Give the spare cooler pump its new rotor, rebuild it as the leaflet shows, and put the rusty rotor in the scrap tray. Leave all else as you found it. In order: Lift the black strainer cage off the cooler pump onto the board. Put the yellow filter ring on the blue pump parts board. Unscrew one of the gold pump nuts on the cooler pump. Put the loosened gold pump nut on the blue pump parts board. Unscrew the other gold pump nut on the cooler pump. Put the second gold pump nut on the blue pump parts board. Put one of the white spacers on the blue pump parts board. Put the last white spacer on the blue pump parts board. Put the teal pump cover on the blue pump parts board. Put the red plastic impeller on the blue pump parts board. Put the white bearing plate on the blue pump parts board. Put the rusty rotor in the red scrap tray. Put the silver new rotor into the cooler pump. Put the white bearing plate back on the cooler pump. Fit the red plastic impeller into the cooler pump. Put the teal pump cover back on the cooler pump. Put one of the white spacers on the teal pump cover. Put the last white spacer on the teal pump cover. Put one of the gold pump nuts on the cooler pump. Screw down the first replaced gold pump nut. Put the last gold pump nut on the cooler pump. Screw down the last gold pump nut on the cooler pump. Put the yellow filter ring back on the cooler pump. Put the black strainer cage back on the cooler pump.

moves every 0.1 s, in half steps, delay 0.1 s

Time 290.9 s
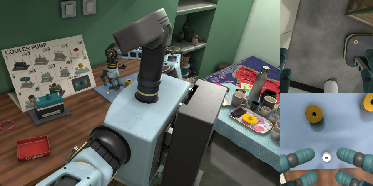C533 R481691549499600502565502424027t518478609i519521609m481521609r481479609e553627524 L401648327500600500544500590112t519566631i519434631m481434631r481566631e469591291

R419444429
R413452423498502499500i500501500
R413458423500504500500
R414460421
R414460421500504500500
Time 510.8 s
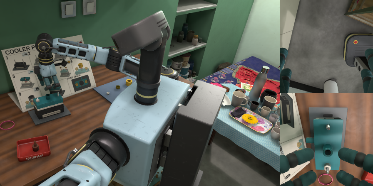C533 R418667499499600502562502421029t519477608i519522609m481522609r481478609e493628507 L401648327500600500544500590112t519566631i519434631m481434631r481566631e470593291

R616502592499496497500
R616504592499494497500
R614508591
R614516591499496497500
R611526588
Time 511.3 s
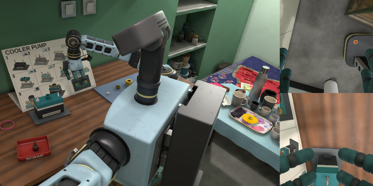C533 R443669519499600501564502424029t519477608i519522609m481522609r481478609e518630522 L401648327500600500544500590112t519566631i519434631m481434631r481566631e470593291

R609534587
R608540585
R606544584
R605550582
R598560577
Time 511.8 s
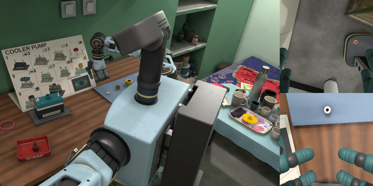C533 R467676538500600501565501424029t519477608i519522609m481522609r481478609e542629525 L401648327500600500544500590112t519566631i519434631m481434631r481566631e469593291

R578574562
R553586542
R530580523
R513566511502500501500
R505538504
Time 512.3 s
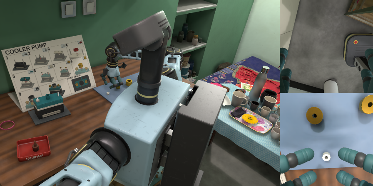C533 R482693550500600500565500424029t519477608i519522609m481522609r481478609e553628524 L401648327500600500544500590112t519566631i519434631m481434631r481566631e469593291

R503516499
hold
hold
hold
hold
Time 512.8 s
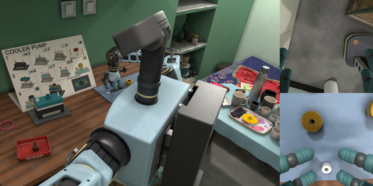C533 R483698551500600501565501424029t519477608i519522609m481522609r481478609e553629524 L401648327500600500544500590112t519566631i519434631m481434631r481566631e469593291

hold
R499500497
R497498497
hold
R501498498
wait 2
R501506498
R501512498
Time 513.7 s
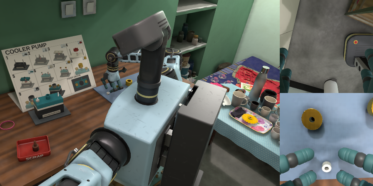C533 R483698550500600501565501424029t519477608i519522609m481522609r481478609e553629524 L401648327500600500544500590112t519566631i519434631m481434631r481566631e469593291

R499518496
R499516496
R501512496
hold
hold
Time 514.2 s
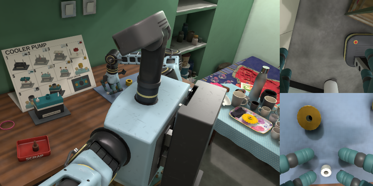C533 R482701550500600501565501424029t519477608i519522609m481522609r481478609e552630524 L401648327500600500544500590112t519566631i519434631m481434631r481566631e469593291

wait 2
R500500500
R500502500
R500504500
R503504499
R503504499
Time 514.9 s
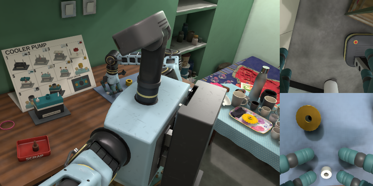C533 R482702550500600501565501424029t519477608i519522609m481522609r481478609e552630524 L401648327500600500544500590112t519566631i519434631m481434631r481566631e469593291

R503504499
R502504501
R500504500
R500504500
R501504498
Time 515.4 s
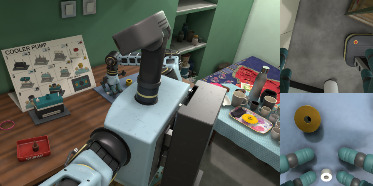C533 R482703550500600501565501424029t519477608i519522609m481522609r481478609e552631524 L401648327500600500544500590112t519566631i519434631m481434631r481566631e469593291

R503498499
Rt500500501
Rm500501501
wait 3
Rt500505500i500496501m500495500r500504501
hold
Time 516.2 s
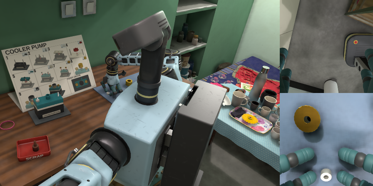C533 R482703550500600501565501424029t519478609i519522609m481522609r481478609e552631524 L401648327500600500544500590112t519566631i519434631m481434631r481566631e469593291

Rt500505500i500495500m500495500r500505500
Rt500505500i500495500m500495500r500505500
Rt500505500i500495500m500495500r500505500
Rt500505500i500495500m500495500r500505500
Rt500505500i500495500m500495500r500505500
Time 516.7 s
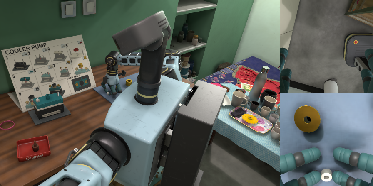C533 R482703550500600501565501424013t519486609i519515609m481515609r481485609e552631524 L401648327500600500544500590112t519566631i519434631m481434631r481566631e469593291

Rt500505500i500495500m500500499r500500499
Rt500505500i500495500m500501499
Rt500505500i500495500
Rt500505500i500495500
R501500498t500502500i500497500
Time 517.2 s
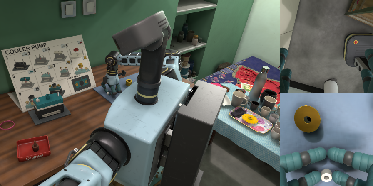C533 R482703550500600501565501424000t519493609i519508609m481515609r481485609e552631524 L401648327500600500544500590112t519566631i519434631m481434631r481566631e469593291

Rt500501498i500498498m500497498r500503498
R501502498i500498497m500496498r500504498
Rt500502498i500497497m500495498r500505498
Rm500495498
R502500501i500497498
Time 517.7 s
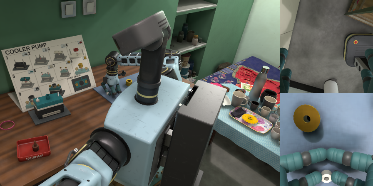C533 R482703550500600501565501424000t519494608i519507608m481514608r481486608e552631524 L401648327500600500544500590112t519566631i519434631m481434631r481566631e469593291

Rt500502499r500504498
hold
hold
R501484498
R501464498
R499436497
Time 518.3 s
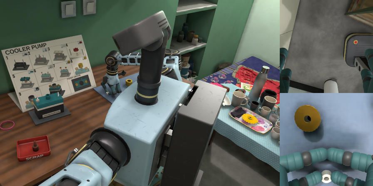C533 R482702550500600501565501424000t519495609i519507608m481513609r481487608e552631524 L401648327500600500544500590112t519566631i519434631m481434631r481566631e469593291

R494416494
R478404479
R458406464500502500500
R436422446500504500500
R421438434
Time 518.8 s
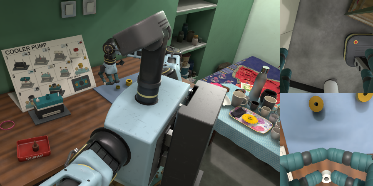C533 R477684546499600502565502424000t519495609i519507608m481513609r481487608e552628524 L401648327500600500544500590112t519566631i519434631m481434631r481566631e469593291

R416452426498504499500
R412458424498504499500
R411462422500506500500
R411464422500506500500
R411472422
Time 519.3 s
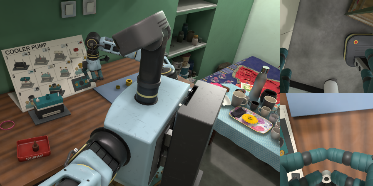C533 R457673530500600501562501421000t519495609i519507608m481513609r481487608e535631525 L401648327500600500544500590112t519566631i519434631m481434631r481566631e469593291

R409480421
R407488421
R409494421e405494464
R416502426
R427510436
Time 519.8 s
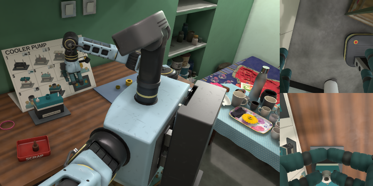C533 R436670513501600501561500421000t519495609i519507608m481513609r481487608e512632519 L401648327500600500544500590112t519566631i519434631m481434631r481566631e469593291

R451524457
R476534479
R494528494
hold
hold
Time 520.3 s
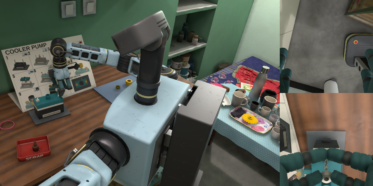C533 R428675505501600501561501421000t519495609i519507608m481513609r481487608e502633514 L401648327500600500544500590112t519566631i519434631m481434631r481566631e470593291

R502500501
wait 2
R504502501
R506504502
R504506501
R503506503
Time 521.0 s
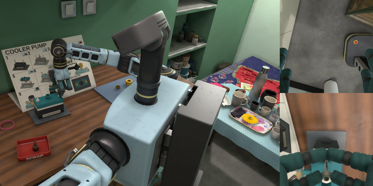C533 R428676505500600501561501421000t519495609i519507608m481513609r481487608e502633514 L401648327500600500544500590112t519566631i519434631m481434631r481566631e470593291

hold
R504504501
R502504501
R502506501
R502506501
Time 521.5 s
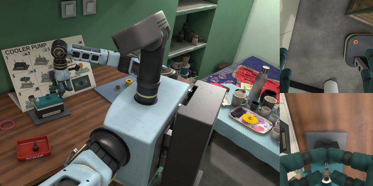C533 R428677506500600501561501421000t519495609i519507608m481513609r481487608e503634514 L401648327500600500544500590112t519566631i519434631m481434631r481566631e470593291

R504506501
R504504501
R502504501
R502506501
R503510499
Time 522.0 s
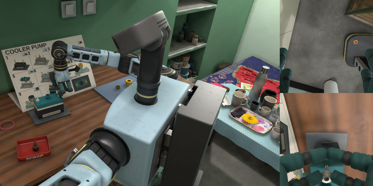C533 R428678506500600501561501421000t519495609i519507608m481513609r481487608e503634514 L401648327500600500544500590112t519566631i519434631m481434631r481566631e470593291

R503510499
R502510501
R502510501
R502510501
R502510501
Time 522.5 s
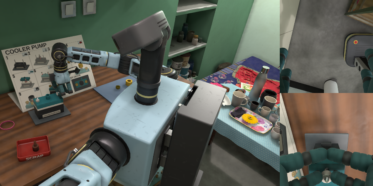C533 R428680506500600501561501421000t519495609i519507608m481513609r481487608e503635514 L401648327500600500544500590112t519566631i519434631m481434631r481566631e470593291

R502510501
R502510501
R502508501
R502506501
R502498501
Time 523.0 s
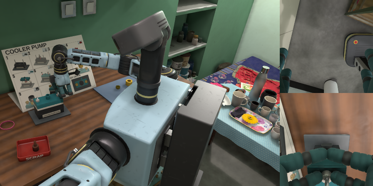C533 R428683506500600501561501421000t519495609i519507608m481513608r481487608e503636514 L401648327500600500544500590112t519566631i519434631m481434631r481566631e469593291

R502498501
hold
hold
hold
hold
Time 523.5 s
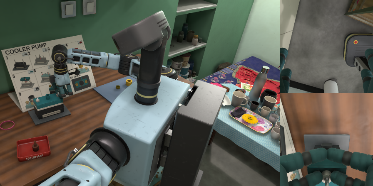C533 R428683506500600501561501421000t519495609i519507608m481513608r481487608e503636514 L401648327500600500544500590112t519566631i519434631m481434631r481566631e469593291

hold
R503498499t500497500i500502499m500500499r500500499
R503496499t500489500i500510500m500505500r500495500
R502494501t500484501i500514501m500508501r500491501
R502486501m500508501r500491501
R504476499r500494500
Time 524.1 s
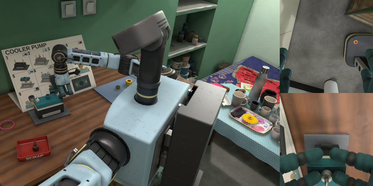C533 R428682506500600501561501421007t519488609i519512608m481515609r481485608e503636514 L401648327500600500544500590112t519566631i519434631m481434631r481566631e470593291

R504460499t500497500i500504500m500503500r500498500
R504446501
R502434501
R503434499
R503452499
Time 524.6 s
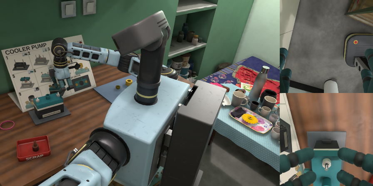C533 R428673506500600501561501421028t519478609i519522609m481522609r481478609e503632514 L401648327500600500544500590112t519566631i519434631m481434631r481566631e470593291

hold
hold
R502498501
hold
hold
hold
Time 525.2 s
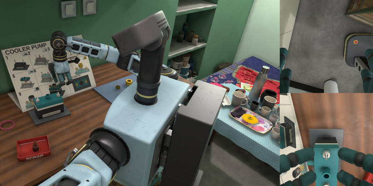C533 R428667506500600501561501421028t519478609i519522609m481522609r481478609e502630514 L401648327500600500544500590112t519566631i519434631m481434631r481566631e470593291

hold
R504500501
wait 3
Rt500499503i500502503m500501503r500498503
Rt500489513i500511513m500511513r500489513
Rt500475520i500527521m500527521r500473521
Rt500462518i500535519m500536519r500464519
Rt500468509i500533511m500533511r500467511
Ri500522503m500522503r500478503
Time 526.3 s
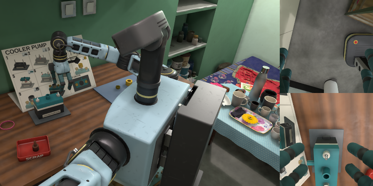C533 R428667506500600501561501421074t519454629i519544628m481544628r481456628e502630514 L401648327500600500544500590112t519566631i519434631m481434631r481566631e470593291

Rt500493500
hold
Rt500499500
R513500507t500512500i500488500m500488500r500512500
R531498515i500488500
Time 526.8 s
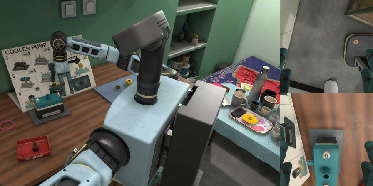C533 R428667506500600501561501421112t518434632i519566631m481566631r481434631e502630514 L401648327500600500544500590112t519566631i519434631m481434631r481566631e470593291

R553498529500498500500t500510499i500489499r500511499
R578498544500496500500t500509499i500490499m500491499r500510499
R598500558500494500500t500510500i500489500m500490500r500511500
R616502567500492500500t500512500i500488500m500490499r500512500
R626504570t500512500i500488500m500489500r500513500
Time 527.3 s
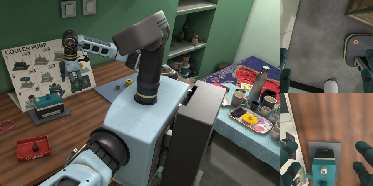C533 R440667513499600502562502422082t519451631i519550631m481550631r481451631e514631520 L401648327500600500544500590112t519566631i519434631m481434631r481566631e470593291

R630510569499496497500t500511500i500488500m500489500r500512500
R628516569t500512500i500488500m500488500r500512500
R628524569499498497500t500510500i500489500m500488500r500511500
R628526569t500505500i500495500m500490500r500505500
R628528569t500503500i500495500m500495500r500504500
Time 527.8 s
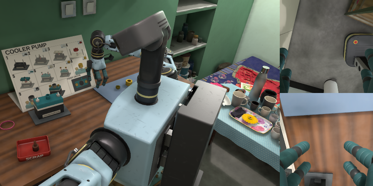C533 R468670528499600501565502424048t519469631i519533631m481534631r481468631e544628525 L401648327500600500544500590112t519566631i519434631m481434631r481566631e469593291

R628530569t500503499m500497499r500503499
R628534569t500507498i500491498m500493498r500509498
R615546560t500501500i500499500m500499500r500501500
R591564547
R560574530t500497501
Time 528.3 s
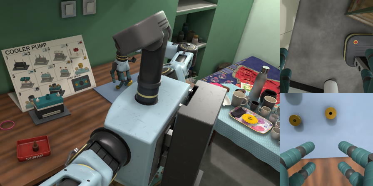C533 R494677541499600501565501424035t519475630i519526631m481527630r481474630e569619519 L401648327500600500544500590112t519566631i519434631m481434631r481566631e469593291

R533572516
R515552505t500499500
R506528500
hold
hold
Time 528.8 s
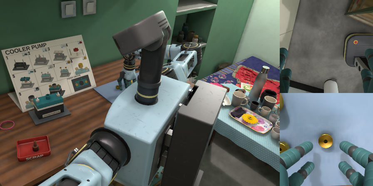C533 R504691547500600501565501424039t519472631i519528631m481528631r481472631e572617517 L401648327500600500544500590112t519566631i519434631m481434631r481566631e469593291

hold
hold
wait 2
R499498497
hold
hold
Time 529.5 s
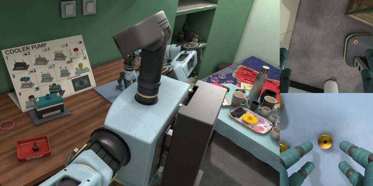C533 R504692546500600501565501424040t519472631i519528631m481528631r481472631e572617517 L401648327500600500544500590112t519566631i519434631m481434631r481566631e469593291

hold
R500502500
R500508500
R500514500
R500516500
R500516500
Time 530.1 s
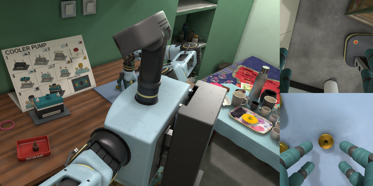C533 R504693547500600501565501424040t519472631i519528631m481528631r481472631e571617517 L401648327500600500544500590112t519566631i519434631m481434631r481566631e469593291

R503512499
R503508499
hold
hold
hold
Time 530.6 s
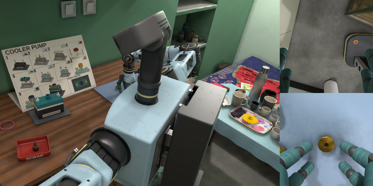C533 R503696547500600501565501424040t519472631i519528631m481528631r481472631e571618518 L401648327500600500544500590112t519566631i519434631m481434631r481566631e469593291

hold
R501500498
R501502498
R501504498
R500506500
R502506501
hold
R503502499
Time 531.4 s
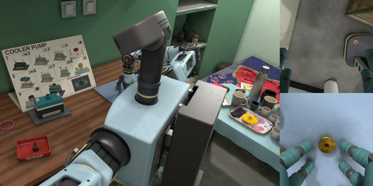C533 R503697547500600501565501424040t519472631i519528631m481528631r481472631e570618518 L401648327500600500544500590112t519566631i519434631m481434631r481566631e469593291

hold
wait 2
Rt500505500i500495500m500495500r500505500
hold
Rt500505500i500495500m500495500
Rt500505500i500495500m500495500r500505500
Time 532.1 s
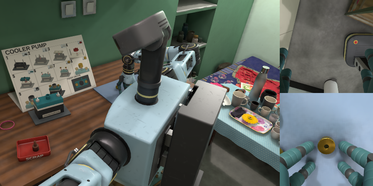C533 R503697547500600501565501424036t519474631i519526631m481526631r481474631e570618518 L401648327500600500544500590112t519566631i519434631m481434631r481566631e469593291

Rt500505500i500495500m500495500r500505500
Rt500505500i500495500m500495500
Rt500505500i500495500m500495500r500505500
Rt500501500i500499500m500495500r500505500
Rm500495500
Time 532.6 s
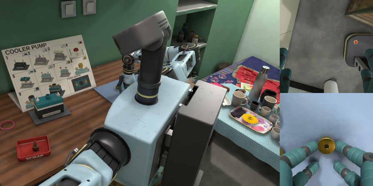C533 R503697547500600501565501424022t519482631i519519631m481518631r481481631e570618518 L401648327500600500544500590112t519566631i519434631m481434631r481566631e469593291

Rm500495500r500505500
Rm500495500r500505500
Rm500495500
Rm500495500r500505500
Rm500495500r500505500
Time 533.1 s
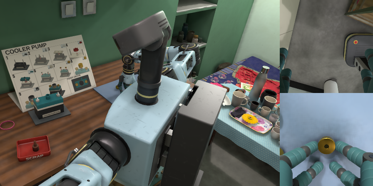C533 R503697547500600501565501424023t519481631i519520632m481511631r481488631e570618518 L401648327500600500544500590112t519566631i519434631m481434631r481566631e469593291

Rm500495500
Rm500495500r500505500
Rt500503499i500496499m500497499r500502499
R501496498t500507498i500489497m500492496r500508496
R501490498t500511496i500483494m500486492r500513493
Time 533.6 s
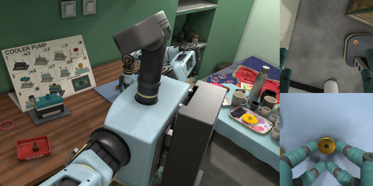C533 R503697547500600501565501424022t519481631i519520631m481506632r481492631e570618518 L401648327500600500544500590112t519566631i519434631m481434631r481566631e469593291

R501482498t500511496i500482493m500485492r500515492
R502480501t500511496
hold
hold
hold
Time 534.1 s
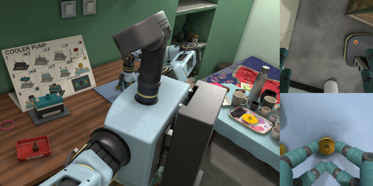C533 R503695547500600501565501424019t519483631i519518631m481505630r481494630e571618517 L401648327500600500544500590112t519566631i519434631m481434631r481566631e469593291

hold
R501482498
R499460497
R496436494
R485420488
R460416475
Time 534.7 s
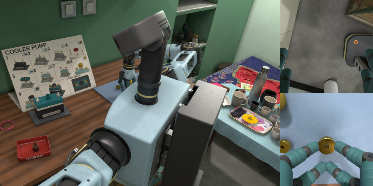C533 R503689547500600501565501424019t519483631i519518631m481505630r481494630e572617517 L401648327500600500544500590112t519566631i519434631m481434631r481566631e469593291

R433424461500502500500
R414442450
R401460444498504499500
R394470439
R392474439500504500500e395538527
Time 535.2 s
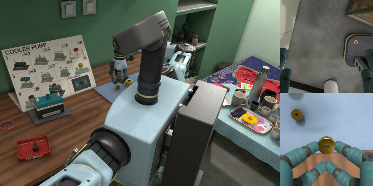C533 R488673538500600501564501423019t519483631i519518631m481505630r481494630e563622521 L401648327500600500544500590112t519566631i519434631m481434631r481566631e469593291

R392474439
R394472439
R396472440499502502500
R397474438499504502500
R397476438
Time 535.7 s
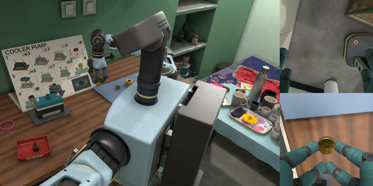C533 R464668525500600501563501422019t519483631i519518631m481505630r481494630e538629525 L401648327500600500544500590112t519566631i519434631m481434631r481566631e469593291

R397478436500504500500e387498477
R398482434e392486470
R397488432501502503500
R397492432
R399498430
